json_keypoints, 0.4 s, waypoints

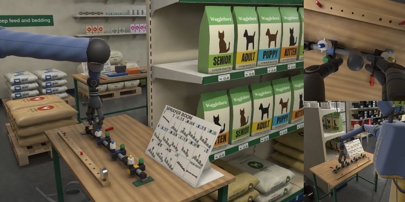R 561 -586 970, 0 0 -100, 59 81 0, 64, tips 0 -44 177, 15 43 178, -15 42 178. Base. Camera -946 -1317 1584, 93 23 -28, 24 -97 -1
{"arm": {"points": [562.0, -586.2, 1090.4, 536.8, -620.4, 970.5, 586.0, -552.2, 970.2], "thumb": [0.0, -43.9, 176.6], "index": [15.2, 43.0, 178.0], "middle": [-15.2, 42.4, 178.3]}, "base": [0.0, 0.0, 0.000]}

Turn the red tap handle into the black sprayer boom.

{"arm": {"points": [569.1, -587.1, 1128.0, 544.2, -621.4, 1008.1, 592.9, -552.8, 1007.9], "thumb": [0.0, -44.0, 176.7], "index": [15.2, 42.6, 177.9], "middle": [-15.2, 42.8, 178.3]}}
